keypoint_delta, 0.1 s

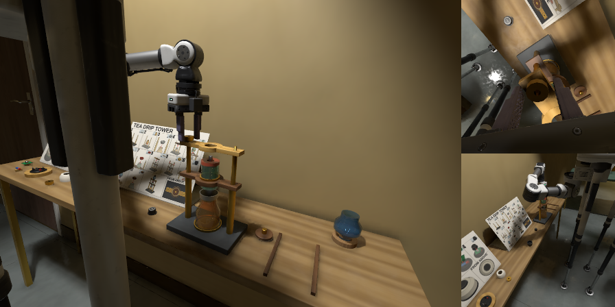R -115 136 634, 1 100 1, 73 -2 68, 43. Base. Camera 432, 2 28 96, 100 -6 0

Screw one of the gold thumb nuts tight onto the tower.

R500500501514500487486500509 B500500500
